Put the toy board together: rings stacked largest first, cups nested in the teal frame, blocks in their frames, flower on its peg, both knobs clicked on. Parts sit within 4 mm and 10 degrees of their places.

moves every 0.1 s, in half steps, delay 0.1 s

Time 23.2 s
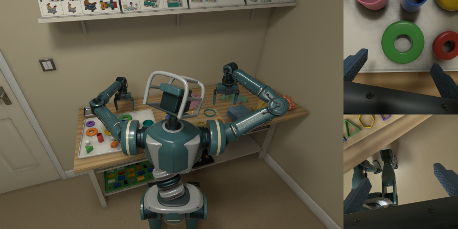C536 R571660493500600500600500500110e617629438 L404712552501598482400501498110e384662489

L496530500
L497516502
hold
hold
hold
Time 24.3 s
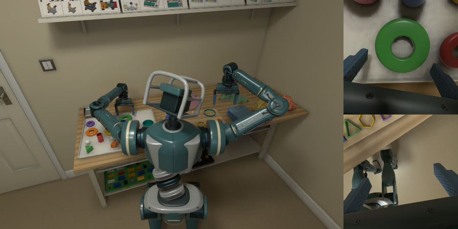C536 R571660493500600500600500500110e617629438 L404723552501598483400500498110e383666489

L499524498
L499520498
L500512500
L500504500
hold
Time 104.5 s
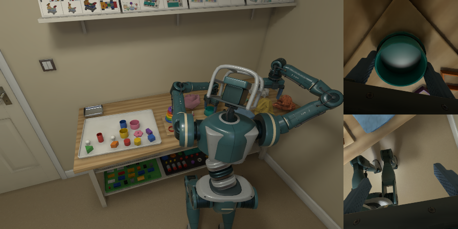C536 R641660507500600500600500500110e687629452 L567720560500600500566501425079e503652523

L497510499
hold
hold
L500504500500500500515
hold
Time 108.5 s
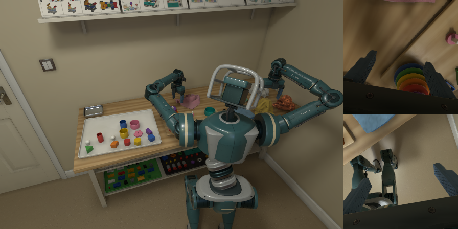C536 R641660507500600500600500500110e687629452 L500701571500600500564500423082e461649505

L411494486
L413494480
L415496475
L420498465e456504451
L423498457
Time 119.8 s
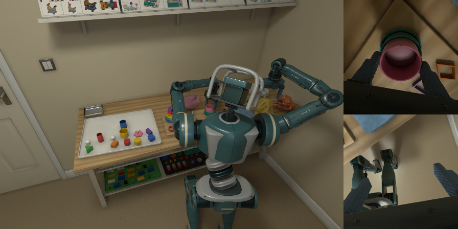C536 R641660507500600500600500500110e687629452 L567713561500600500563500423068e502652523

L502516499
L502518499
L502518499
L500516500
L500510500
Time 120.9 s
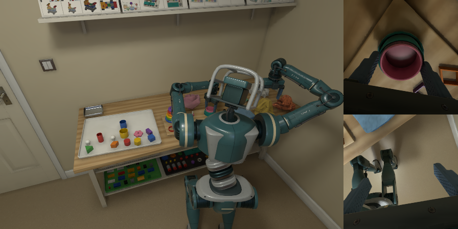C536 R641660507500600500600500500110e687629452 L567717561500600501563500423080e502654524

L500504500
L498496501
L497480499
L499464498
L500454500
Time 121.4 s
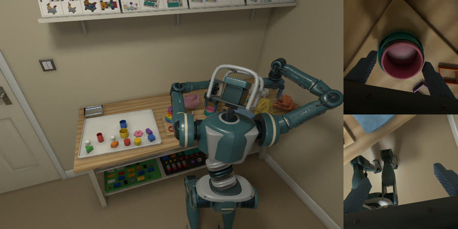C536 R641660507500600500600500500110e687629452 L567714560500600500563500423080e502652523

L501452502
L503462501
L500482500
hold
hold
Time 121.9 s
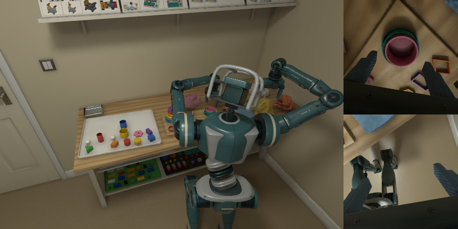C536 R641660507500600500600500500110e687629452 L567705560500600501563500423080e502649522

hold
L492500502500500500496
L480500505
L465498506500500500496
L454494508500500500495
L441494510e456490491
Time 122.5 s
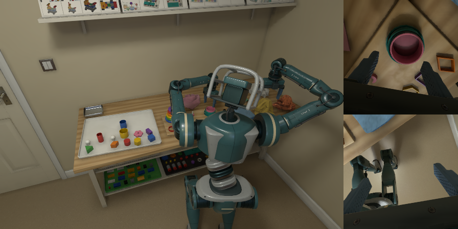C536 R641660507500600500600500500110e687629452 L562705561500600501563500423071e497649522

L431494512
L421492515
L412492520
L408492520
L406492521
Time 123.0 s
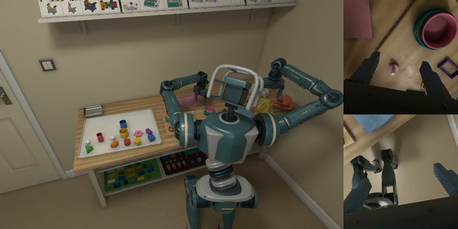C536 R641660507500600500600500500110e687629452 L542703565500600501563500423071e481648517

L410492519
L411490518
L410490516
L412492515
L412494511
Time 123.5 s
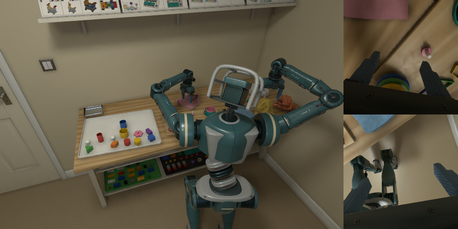C536 R641660507500600500600500500110e687629452 L517701570500600501563500423071e468650511

L409496506e458500471
L408496499
L406494496
L406496489
L406496480
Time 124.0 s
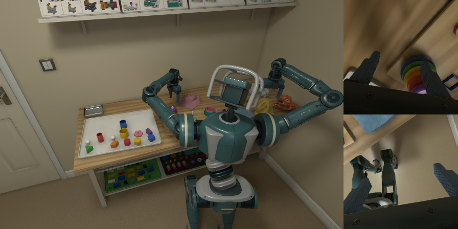C536 R641660507500600500600500500110e687629452 L493699570500600501563500422071e456651502

L412494470
L418492461
L423492454
L427494445
L434494441e457510437
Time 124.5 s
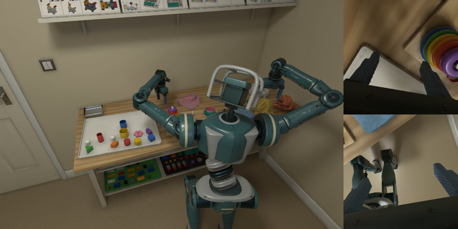C536 R641660507500600500600500500110e687629452 L470698560500600501563500423071e443655488

L438496439
L439498438
L438500439
L433500439
L432500442
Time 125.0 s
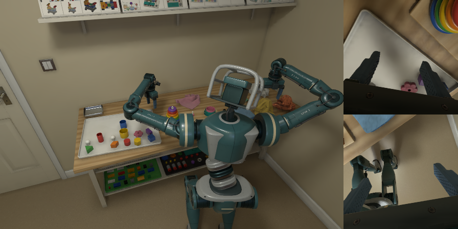C536 R641660507500600500600500500110e687629452 L453697543500600501563501423071e434661470

L435500438
L437500434
L437502434
L436504435
L434504436
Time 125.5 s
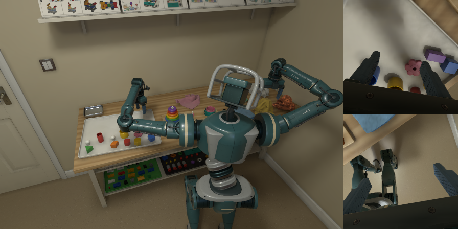C536 R641660507500600500600500500110e687629452 L436697526500600501563501423071e430670454

L434502436
L443500445
L453498453e499508462
L460498458
L457504456e501500461
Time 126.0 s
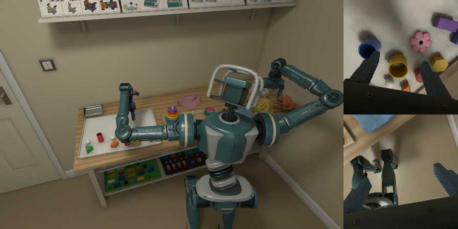C536 R641660507500600500600500500110e687628452 L421697511500600501563501422071e431675442

L450512452
L457526460e504494459
L470538476
L484540488
L494532497
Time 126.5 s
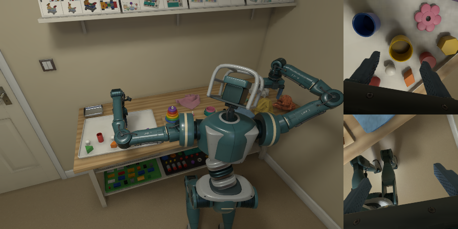C536 R641660507500600500600500500110e687628452 L411704501500600500563500423071e432674433

L499518498
L500506500
hold
hold
hold
L502506499
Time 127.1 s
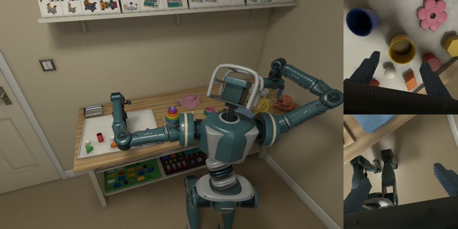C536 R641660507500600500600500500110e687628452 L411707501500600500563500423071e432674432

L501514497
L501526497
L502532499
L500536500
L499536498
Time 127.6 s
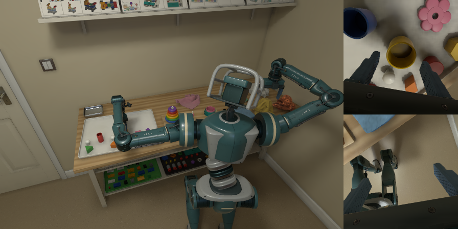C536 R641660507500600500600500500110e687628452 L411714500500600500563500423071e432675430

L501528497
L502520499
L503516501
L502516499
L500510500
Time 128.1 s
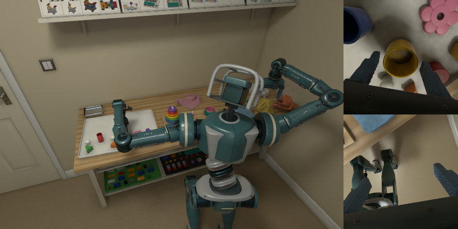C536 R641660507500600500600500500110e687628452 L411720500500600500563500423071e433675429

hold
hold
L500500500500500500496
hold
L500500500500500500496
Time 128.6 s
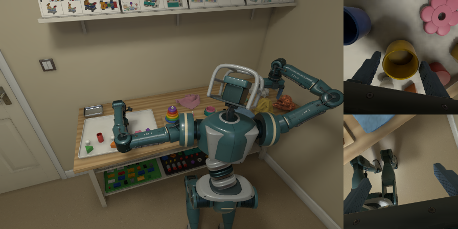C536 R641660507500600500600500500110e687628452 L411720500500600500563500423067e433675429

hold
L500500500500500500496
hold
L500500500500500500496
hold
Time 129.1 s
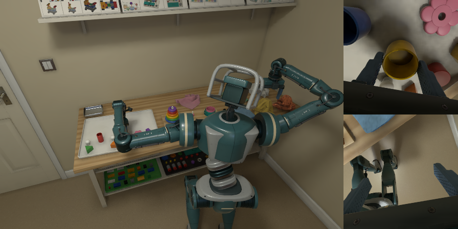C536 R641660507500600500600500500110e687628452 L411720500500600500563500423057e433675429

L500500500500500500496
hold
L500500500500500500496
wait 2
L500490500
L500478500
L498464501
L498452501
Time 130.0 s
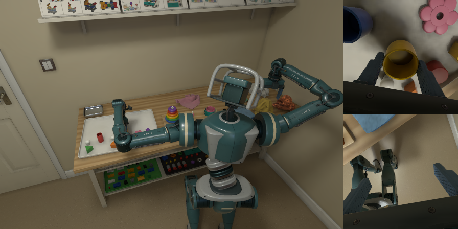C536 R641660507500600500600500500110e687628452 L411716500500600501563500423057e433674429

L499438503
L504430507
L517430518
L535436533
L550454548
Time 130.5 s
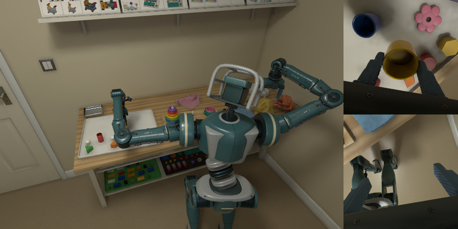C536 R641660507500600500600500500110e687628452 L415698504500600501563501423057e431672437

L559474556
L564490560
L564498565
L564500565
L566498564
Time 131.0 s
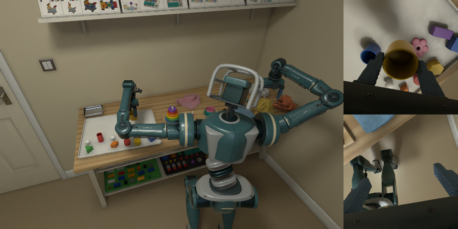C536 R641660507500600500600500500110e687628452 L433695522500600500563500423057e430670452

L565496562
L563496563
L566498564
L566498564
L569498565
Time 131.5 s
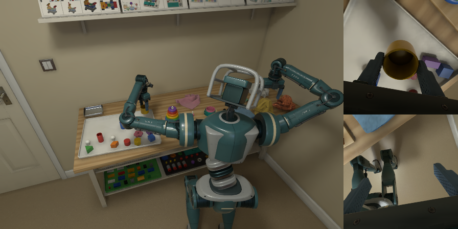C536 R641660507500600500600500500110e687628452 L448694538500600500563500423057e433668470

L566498564
L566500564
L565500562
L567500561e538486563
L569500562e543474563
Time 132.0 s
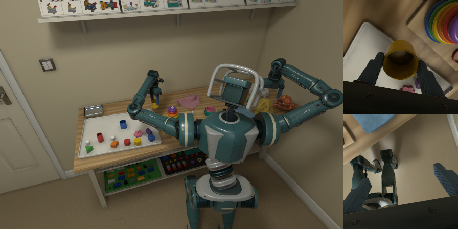C536 R641660507500600500600500500110e687628452 L466694555500600500563500423057e442665489

L573496560
L577498555e549480557
L578502545
L578498536
L580500528
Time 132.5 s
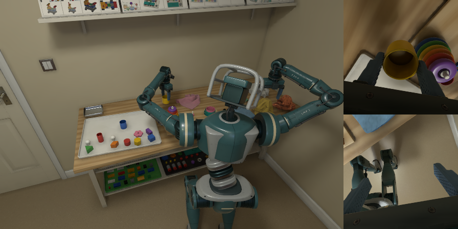C536 R641660507500600500600500500110e687628452 L486693568500600500563500423057e455661504

L584502522
L587502511
L590500500
L595498492e542486525
L597498489e544472521
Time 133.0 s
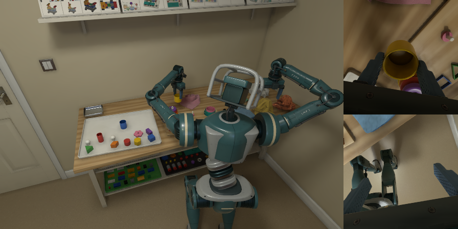C536 R641660507500600500600500500110e687628452 L510694571500600500563500423057e466659513

L596498487
L594502483
L590504484
L587504483
L589502482
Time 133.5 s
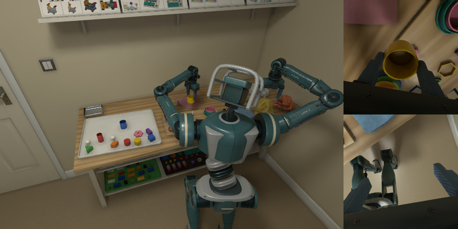C536 R641660507500600500600500500110e687628452 L535694567500600500563501423057e479656519

L588502480
L590502481
L590502481
L582502483
L571502487
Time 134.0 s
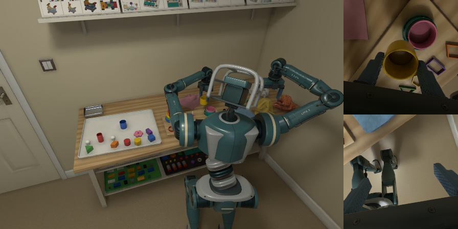C536 R641660507500600500600500500110e687628452 L558695562500600500563500423057e496655523

L553510493
L538520494
L521526497
L511526499
L504526500
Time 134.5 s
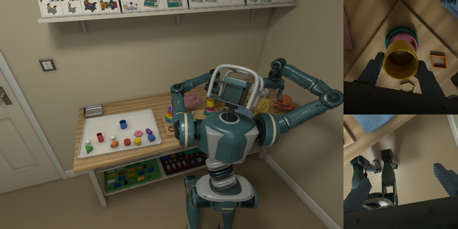C536 R641660507500600500600500500110e687628452 L567700561500600500563500423057e503657525

L500522500
L500512500
L500504500
hold
hold
L499506498
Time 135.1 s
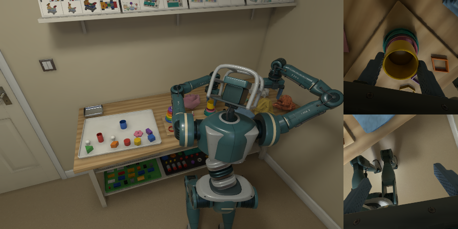C536 R641660507500600500600500500110e687628452 L568703561500600500563500423057e503658525

L498512497
L498516497
L500516500
L501514502
L500512500
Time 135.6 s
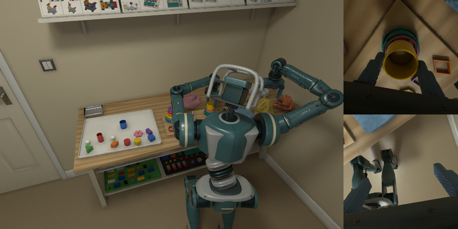C536 R641660507500600500600500500110e687628452 L567707561500600500563500423057e502660525

L500508500
hold
hold
hold
L500508500
L500516500
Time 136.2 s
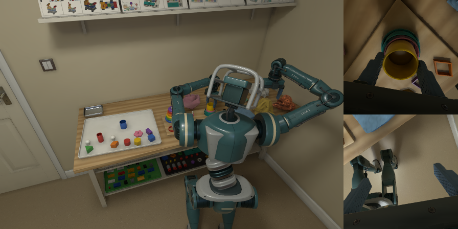C536 R641660507500600500600500500110e687628452 L567708561500600500563500423057e502661525

L499520498
L499518498
L499516498e497500499
L499512498
L499508498
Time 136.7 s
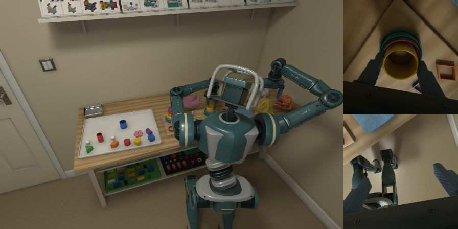C536 R641660507500600500600500500110e687629452 L567713560500600500563500423057e501662525

L499508498
L497510499
L497508499
hold
hold
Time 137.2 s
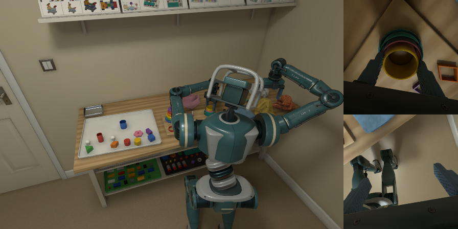C536 R641660507500600500600500500110e687629452 L567714560500600501563500423057e500663525

L500506500498500501515
L500506500500500500512
hold
L498504501
hold
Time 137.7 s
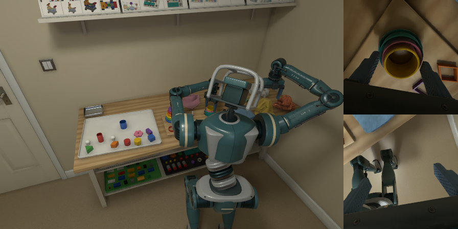C536 R641660507500600500600500500110e687629452 L567714560501600501563500422072e500663525

L498496501
L500486500499500503507
L500472500
L502460499
L500456500
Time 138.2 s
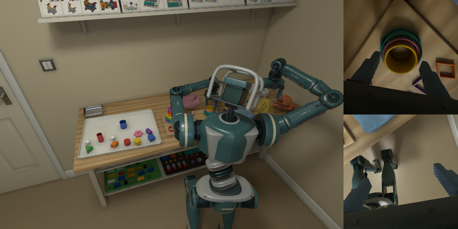C536 R641660507500600500600500500110e687629452 L567709560499600500563500423069e501660525

L500460500
L500476500
L500492500
hold
hold
L489500501500500500496
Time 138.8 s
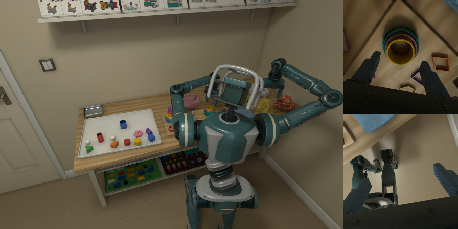C536 R641660507500600500600500500110e687629452 L567703560500600500563500422069e502658525

L477498504
L464496509500500500496
L453494510
L439494514
L427494516
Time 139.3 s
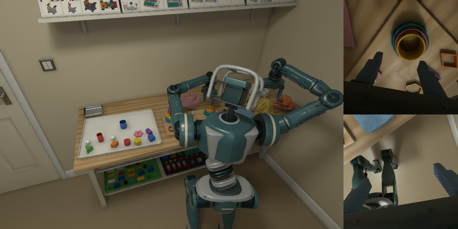C536 R641660507500600500600500500110e687629452 L558702562500600500563501422062e493658523

L419494519
L416494518
L415494516500500500503
L414494514
L409494515
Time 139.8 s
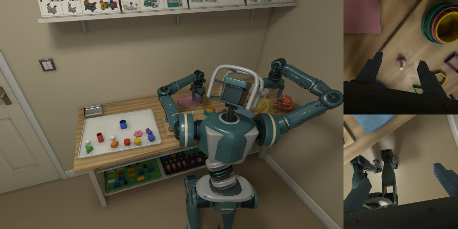C536 R641660507500600500600500500110e687629452 L536701566500600500563500422065e477658519

L405494515500500500495
L404492518
L404490518
L407492514
L406494509
